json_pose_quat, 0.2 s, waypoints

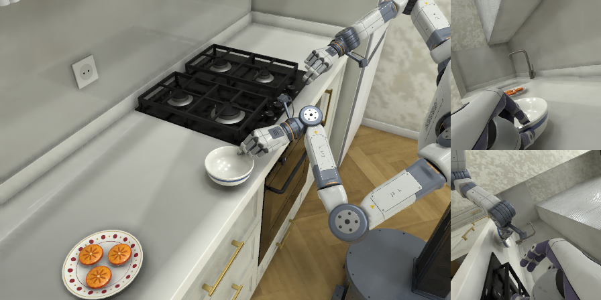R 524 -28 136, 51 48 -71, -3 84 55, 43, tips 15 18 124, 24 76 125, 7 76 125, -10 40 66, -22 39 59. L 622 324 51, 62 29 -73, -29 -78 -55, 0, tips 16 -40 123, 16 -55 124, 6 -45 63, -10 -43 56, -22 -42 51. Base. Camera 317 1096 758, 33 -69 -64, -91 -42 -1
{"right": {"position": [0.524, -0.028, 0.136], "rotation": [0.255, 0.062, 0.924, 0.279], "gripper": 0.043, "thumb": [0.015, 0.018, 0.124], "index": [0.024, 0.076, 0.125], "middle": [0.007, 0.076, 0.125], "ring": [-0.010, 0.040, 0.066], "little": [-0.022, 0.039, 0.059]}, "left": {"position": [0.622, 0.324, 0.051], "rotation": [0.232, -0.902, 0.232, -0.282], "gripper": 0.000, "thumb": [0.016, -0.040, 0.123], "index": [0.016, -0.055, 0.124], "middle": [0.006, -0.045, 0.063], "ring": [-0.010, -0.043, 0.056], "little": [-0.022, -0.042, 0.051]}, "base": [0.000, 0.000, 0.000]}

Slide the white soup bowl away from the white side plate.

{"right": {"position": [0.524, -0.029, 0.136], "index": [0.024, 0.076, 0.126], "middle": [0.007, 0.075, 0.125], "little": [-0.021, 0.039, 0.059]}, "left": {"position": [0.623, 0.298, 0.051], "thumb": [0.016, -0.046, 0.121], "index": [0.018, -0.047, 0.121], "little": [-0.022, -0.042, 0.050]}}
